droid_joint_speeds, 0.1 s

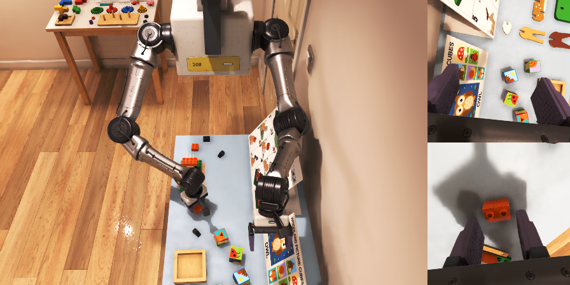R joints 53 22 -82 82 57 -79 22, 506 -82 38, 0 0 -100, 63 -77 0, 44. L joints 68 9 -40 50 28 -74 23, 794 162 307, 57 0 -82, 0 -100 0, 94. Torso joints 395. Base. Camera 1211 20 1285, -64 -2 -77, 0 100 -2

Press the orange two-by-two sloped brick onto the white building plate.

[-0.07, -0.05, -0.02, -0.17, -0.05, 0.11, -0.08, 0.53, 0.00, 0.00, 0.00, 0.00, 0.00, 0.00, 0.00, 0.00, 0.000, 0.000, 0.000, 0.00]
